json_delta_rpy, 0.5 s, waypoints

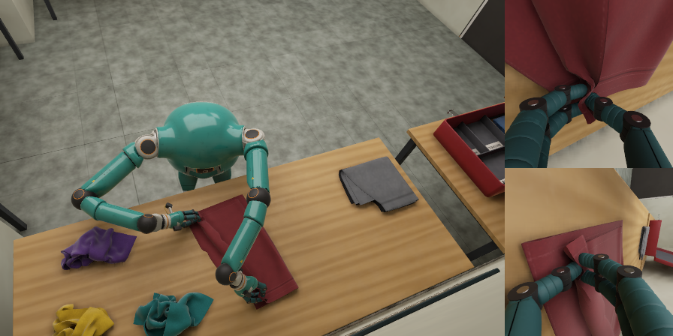R 389 -27 834, -31 78 -54, -20 50 84, 0, tips 0 -17 143, 12 -5 144, -12 -4 145. L 728 213 835, 17 58 -80, -32 80 51, 0, tips 0 3 145, 12 -10 146, -12 -9 145. Base. Camera 985 46 2130, -54 12 -83, 10 99 8

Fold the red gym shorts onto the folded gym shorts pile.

{"right": {"position": {"x": 0.0, "y": -2.1, "z": -6.0}, "rotation": {"roll": 0.2, "pitch": 0.1, "yaw": 0.0}, "thumb": {"thumb_x": 0.0, "thumb_y": 22.0, "thumb_z": -10.6}, "index": {"index_x": 0.0, "index_y": -15.7, "index_z": -9.9}, "middle": {"middle_x": 0.0, "middle_y": -17.1, "middle_z": -10.7}}, "left": {"position": {"x": 0.4, "y": -0.4, "z": -2.9}, "rotation": {"roll": 0.2, "pitch": 0.0, "yaw": 0.0}, "thumb": {"thumb_x": 0.0, "thumb_y": -27.7, "thumb_z": -19.0}, "index": {"index_x": 0.0, "index_y": 21.1, "index_z": -10.0}, "middle": {"middle_x": 0.0, "middle_y": 19.5, "middle_z": -9.5}}, "base": {"forward": 0.3, "left": -0.3, "turn_left": 0.0}}
